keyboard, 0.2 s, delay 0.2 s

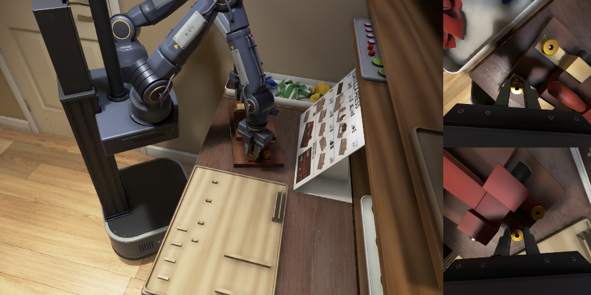R 133 785 778, 0 100 0, 73 0 -68, 23. L 104 786 1093, 1 100 0, 54 0 -84, 23. Base. Camera 1601, 2 70 71, 100 -3 0

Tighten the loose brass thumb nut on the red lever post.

R> q4 z15 L> q4 z15
